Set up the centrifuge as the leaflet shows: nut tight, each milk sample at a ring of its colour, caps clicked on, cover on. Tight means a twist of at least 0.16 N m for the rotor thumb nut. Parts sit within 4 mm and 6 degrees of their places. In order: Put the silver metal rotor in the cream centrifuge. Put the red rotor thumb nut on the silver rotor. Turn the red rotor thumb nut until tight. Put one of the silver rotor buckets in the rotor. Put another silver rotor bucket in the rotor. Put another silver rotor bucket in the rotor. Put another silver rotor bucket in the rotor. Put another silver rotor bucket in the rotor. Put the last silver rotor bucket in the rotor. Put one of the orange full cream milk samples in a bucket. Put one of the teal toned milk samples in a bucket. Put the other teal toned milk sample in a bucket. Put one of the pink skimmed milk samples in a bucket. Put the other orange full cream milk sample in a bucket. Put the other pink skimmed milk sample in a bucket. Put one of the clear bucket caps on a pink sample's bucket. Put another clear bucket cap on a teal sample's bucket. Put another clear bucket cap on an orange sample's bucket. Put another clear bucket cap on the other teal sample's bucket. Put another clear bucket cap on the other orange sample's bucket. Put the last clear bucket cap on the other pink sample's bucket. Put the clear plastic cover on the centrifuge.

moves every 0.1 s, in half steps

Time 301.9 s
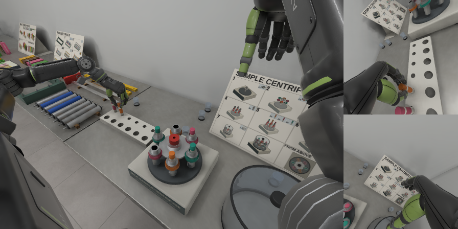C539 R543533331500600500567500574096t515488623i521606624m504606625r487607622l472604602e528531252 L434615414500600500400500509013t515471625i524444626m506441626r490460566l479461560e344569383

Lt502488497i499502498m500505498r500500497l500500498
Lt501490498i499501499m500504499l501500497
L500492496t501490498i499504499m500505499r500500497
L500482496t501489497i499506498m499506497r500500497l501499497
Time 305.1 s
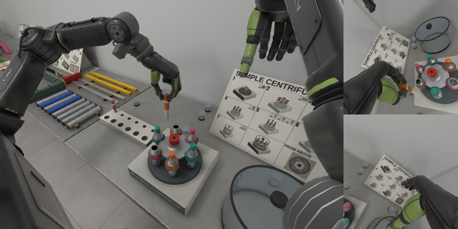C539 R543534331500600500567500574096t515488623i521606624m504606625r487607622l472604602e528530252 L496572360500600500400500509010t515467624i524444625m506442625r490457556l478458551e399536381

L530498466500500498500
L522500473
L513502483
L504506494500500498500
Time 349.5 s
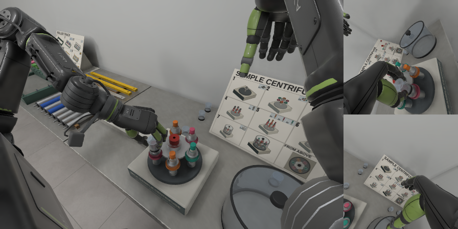C539 R543534331500600500567500574096t515488623i521606624m504606625r487607622l472604602e528531252 L484591329520596518402518512022t515471623i525435626m506432626r490457556l478458551e396524373

L498500504496500498500
L496502502496500500500
L498502502494500500500e496500502
L498500504494500500500
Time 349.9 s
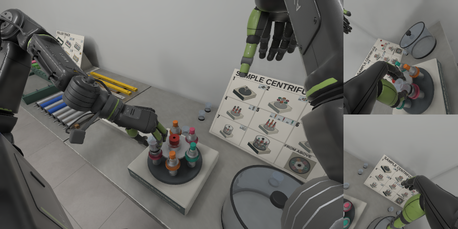C539 R543533331500600500567500574096t515488623i521606624m504606625r487607622l472604602e528530252 L484592330521597514403519512022t515471623i525435626m506432626r490457556l478458551e395525374

L498500504494500500500
L498500504492500501500
L498500504490500501500
L498500502492500501500
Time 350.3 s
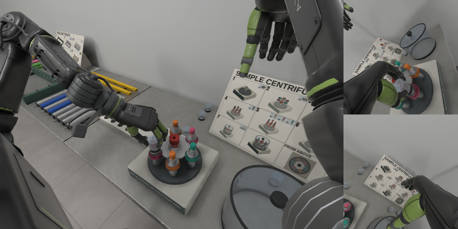C539 R543534331500600500567500574096t515488623i521606624m504606625r487607622l472604602e528530252 L484592331520598508402519510022t515471623i525435626m506432626r490457556l478458551e394527376

L498500502492500501500
L498500502492500501500
L498500502494500500500
L498498500496500500500
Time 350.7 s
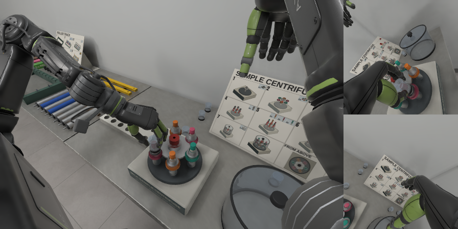C539 R543534331500600500567500574096t515488623i521606624m504606625r487607622l472604602e528530252 L484593331519598503402519510022t515471623i525435626m506432626r490457556l478458551e393529377

hold
hold
hold
L498502500
L498504500
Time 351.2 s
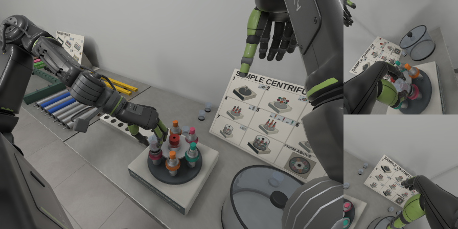C539 R543534331500600500567500574096t515488623i521606624m504606625r487607622l472604602e528530252 L484592331519598503402519509022t515471623i525435626m506432626r490457556l478458551e393529378

L498504500
L498504498
L498506498
L498506500
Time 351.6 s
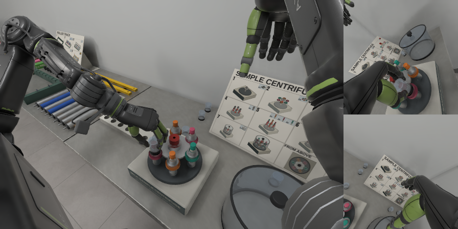C539 R543534331500600500567500574096t515488623i521606624m504606625r487607622l472604602e528530252 L484594331519598503402519509022t515471623i525435626m506432626r490457556l478458551e393530378

L498504500
L498504500
hold
L498504500
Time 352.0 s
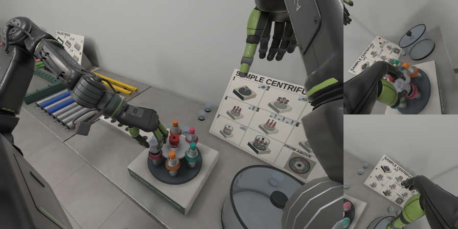C539 R543533331500600500567500574096t515488623i521606624m504606625r487607622l472604602e528530252 L484595331519598503402519509022t515471623i525435626m506432626r490457556l478458551e394530378

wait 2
L498506500
L498508500
L498510500
L498512500
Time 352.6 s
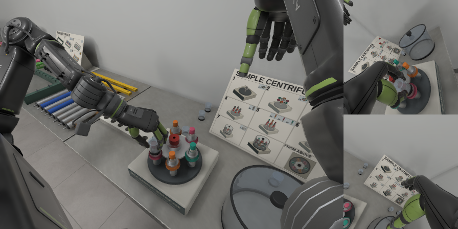C539 R543533331500600500567500574096t515488623i521606624m504606625r487607622l472604602e528530252 L484595331520598503402519509022t515470623i525435626m506432626r490457556l478458551e394530378

hold
L498512500
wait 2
L498508500
L498504500
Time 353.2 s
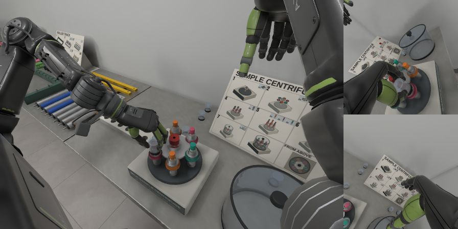C539 R543534331500600500567500574096t515488623i521606624m504606625r487607622l472604602e528530252 L484595331520598503402519509022t515470623i525434626m506432626r490457556l478458551e394530378

L498500500
L498496500
L498494500
L498492500
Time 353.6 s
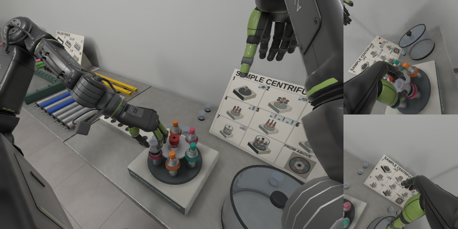C539 R543534331500600500567500574096t515488623i521606624m504606625r487607622l472604602e528530252 L484594331519598503402519509022t515470623i525435626m506432627r490457556l478458551e394530378

L498492500
hold
hold
L498496500
hold
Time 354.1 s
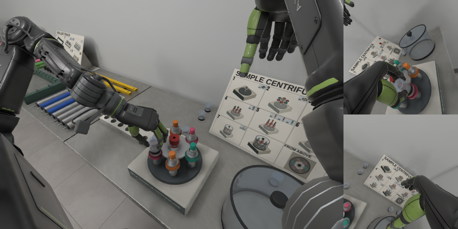C539 R543534331500600500567500574096t515488623i521606624m504606625r487607622l472604602e528530252 L484594331519598503402519509022t515470623i525435626m506432627r490457556l478458551e393530378

L498500500
L498502500
L498504500
L498504498
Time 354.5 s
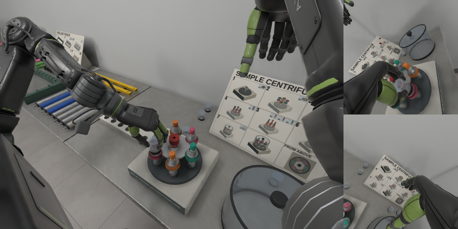C539 R543533331500600500567500574096t515488623i521606624m504606625r487607622l472604602e528530252 L484594331519598503402519509022t515470623i525435626m506432627r490457556l478458551e393530378

hold
L496502500
hold
hold
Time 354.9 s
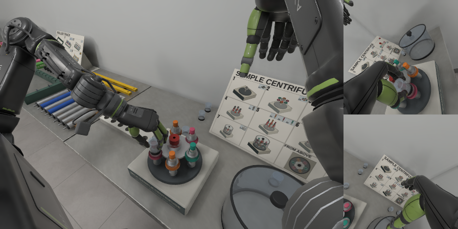C539 R543534331500600500567500574096t515488623i521606624m504606625r487607622l472604602e528530252 L484595331519598503402519510022t515470623i525434626m506432627r490457556l478458551e394530379

Lt501476491i498511496m500515494
Lt500491498i499504499m500505499
Lt500501500i500499500m500499500
Lt500503500i500497500m500497500
Lt500505500i500495500m500496500
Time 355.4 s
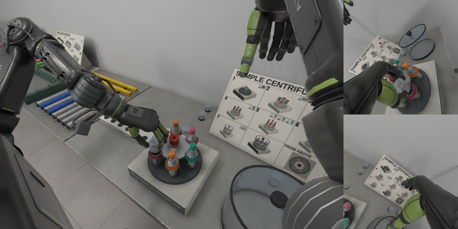C539 R543534331500600500567500574096t515488623i521606624m504606625r487607622l472604602e528530252 L484595331519598503402519509027t515472623i525432626m506429627r490457556l478458551e394530379

Lt500514500i500487499m500489498r500500503l501502503
Lt500512501i499488499r500501504l501503504
Li499494500m500495499r500502507l500501503
Lt500502501m500501500r500501504l501502503
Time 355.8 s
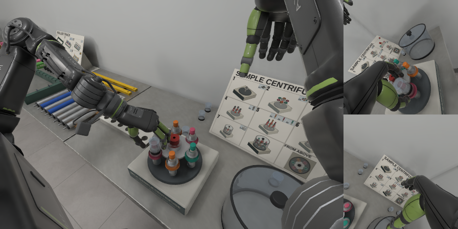C539 R543534331500600500567500574096t515488623i521606624m504606625r487607622l472604602e528530252 L484595331519598503402519509050t515485624i524420625m506420625r490459561l478460555e394531379

Lr500499504l501502503
Lr500500502l501502503
Lr500500502l500500502
L498494498
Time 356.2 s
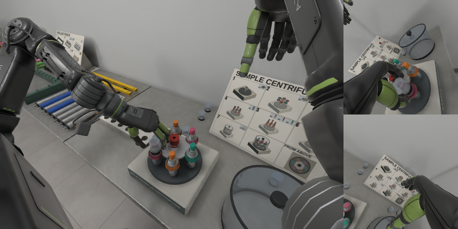C539 R543534331500600500567500574096t515488623i521606624m504606625r487607622l472604602e528530252 L484595331519598503402519509048t515485624i524421626m506422625r490459564l479462558e394531379

L498486498r500500501l500499501
L498474498r500501501l500500501
L498462500l500500501e485480487
L500454502r500501501
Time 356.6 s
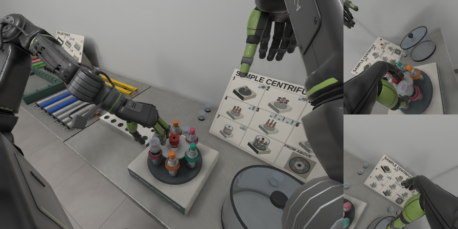C539 R543534331500600500567500574096t515488623i521606624m504606625r487607622l472604602e528530252 L484589331519598503402519509048t515485624i524421626m506422625r490460566l479461559e392528377

L509456517500504502500
L520466539500506504500
L534482562499508508500
L543494577499512510500
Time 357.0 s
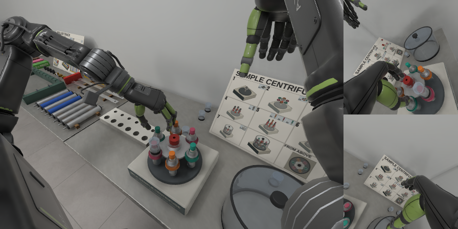C539 R543534331500600500567500574096t515488623i521606624m504606625r487607622l472604602e528530252 L490583341515599502402515514048t515485624i524421626m506422625r490460566l479461559e391530378

L547498585501514510500
L550498587501514508500e537544520
L550498589501512508500
L550498589501512510500
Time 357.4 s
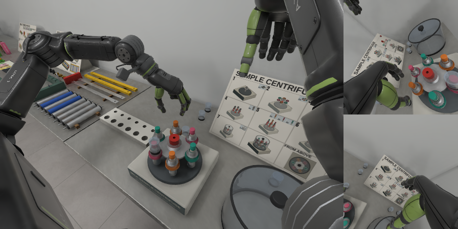C539 R543534331500600500567500574096t515488623i521606624m504606625r487607622l472604602e528530252 L500583360508600500403508523048t515485624i524421626m506422625r490460566l479461559e399540383

L548500589501514510500
L548506587503514508500
L541530578503512508500e562536492
L534554562500508506500
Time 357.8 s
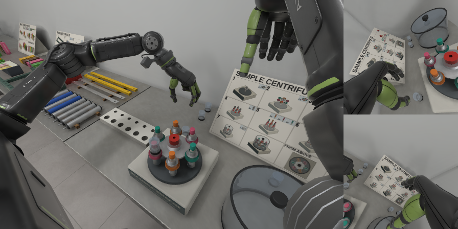C539 R543534331500600500567500574096t515488623i521606624m504606625r487607622l472604602e528530252 L509586376501600499405501532048t515485624i524421626m506422625r490460566l479461559e412549383

L522576539
L511590517502502500500
L504586508e506540508
L502578504
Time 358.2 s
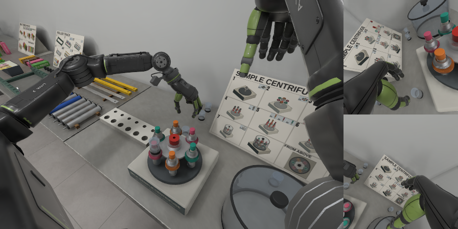C539 R543534331500600500567500574096t515488623i521606624m504606625r487607622l472604602e528530251 L513606381500600500406500534048t515485624i524421626m506422625r490460566l479461559e417559384

L500564502
L500554502
L500544500
L498540498
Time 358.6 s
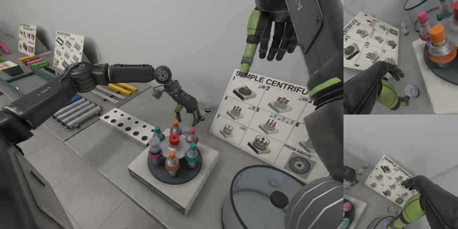C539 R543534331500600500567500574096t515488623i521606624m504606625r487607622l472604602e528530251 L514618382500600500406500534048t515485624i524421626m506422625r490460566l479461559e417565385

L496530500
L496520500
L498508500
hold
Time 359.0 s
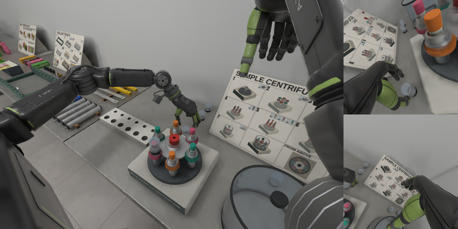C539 R543534331500600500567500574096t515488623i521606624m504606625r487607622l472604602e528530251 L514622382500600500406500534048t515485624i524421626m506422625r490460566l479461559e417568386

hold
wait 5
L498504498
L498512498
L496520498e504502498
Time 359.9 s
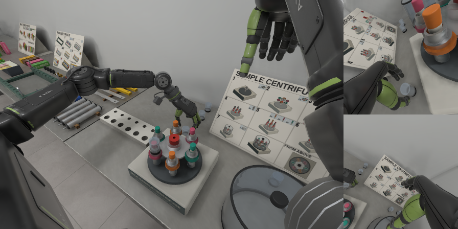C539 R543534331500600500567500574096t515488623i521606624m504606625r487607622l472604602e528530251 L514624382500600500406500534048t515485624i524421626m506422625r490460566l479461559e417569386

L496522500
L498518500
L500514500
L498514500
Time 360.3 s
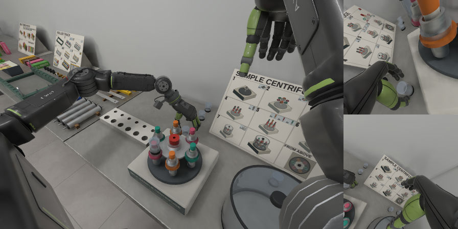C539 R543533331500600500567500574096t515488623i521606624m504606625r487607622l472604602e528531252 L514629382500600500406500534048t515485624i524421626m506422625r490460566l479461559e417570385

L496510500
L496504498
L498500498
hold
hold
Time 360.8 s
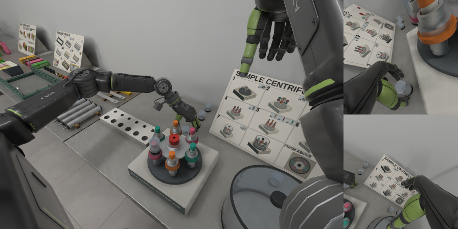C539 R543534331500600500567500574096t515488623i521606624m504606625r487607622l472604602e528531252 L513630382500600500406500534048t515485624i524421626m506422625r490460566l479461559e417571385

Lt500495500i500506500m501505500
hold
Lt500495500i500506500m500505500
Lt500496500i500506500m500506500
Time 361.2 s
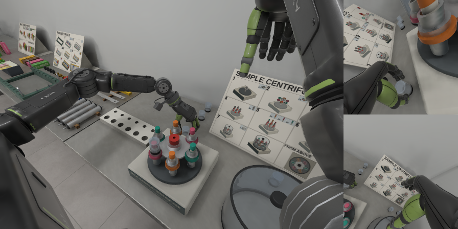C539 R543534331500600500567500574096t515488623i521606624m504606625r487607622l472604602e528531252 L513630382500600500406500534038t515480624i524427626m507426625r490460566l479461559e417571385

Lt500496500i500506500m500505500
Lt500496500i500506500m500505500
Lt500495500i500506500m500506500
Lt500495500i500506500m500506500
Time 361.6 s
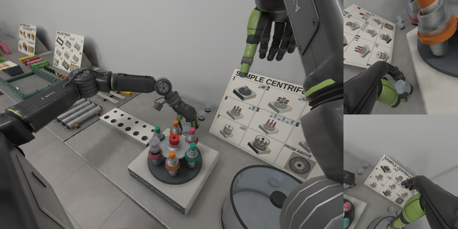C539 R543534331500600500567500574096t515488623i521606624m504606625r487607622l472604602e528531252 L513630382500600500406500534027t515476625i524435626m506433626r490460566l479461559e417571385

Lt500500499i500506500m500501500
Lt501492498i499504499m500503498
Lt502479494i498508497m499509496r500499498l500499498
Lt503469490i498512495m499513494r500500497l501500497
